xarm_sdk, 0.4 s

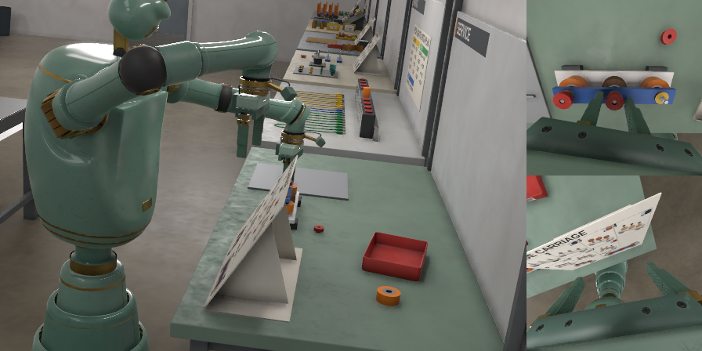R 452 -146 350, 0 0 -100, 0 -100 0, 110. L 435 405 109, 0 0 -100, -5 -100 0, 39. Base. Camera 856 -1664 769, -22 93 -30, 96 26 9
right.set_servo_cartesian([451.5, -146.3, 350.5, 180.0, 0.1, 0.0])
right.set_gripper_position(850)
left.set_servo_cartesian([434.8, 404.8, 108.5, 179.8, 0.1, -2.9])
left.set_gripper_position(300)
base.move(0.0, 0.0, 0.0)

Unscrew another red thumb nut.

right.set_servo_cartesian([451.7, -146.5, 350.3, 180.0, 0.1, 0.0])
left.set_servo_cartesian([435.6, 404.5, 108.7, 179.8, 0.2, -33.3])
left.set_gripper_position(146)
base.move(0.1, -0.1, 0.0)
